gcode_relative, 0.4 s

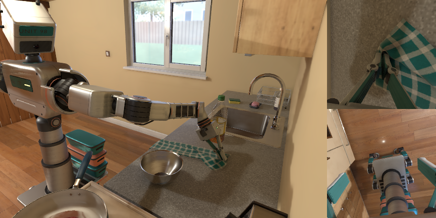R 419 17 1143, 0 0 -100, 0 -100 0, 144. L -292 915 937, 1 57 -82, 0 -82 -57, 2. Camera 565 1110 1499, -79 -50 -35, -54 84 1

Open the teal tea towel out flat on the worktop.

T1 G91 G1 X0.0 Y-0.1 Z0.0 A0.0 B0.0 C0.0 S144.0
T2 G91 G1 X-1.8 Y74.0 Z-1.7 A9.1 B0.1 C-0.2 S1.2
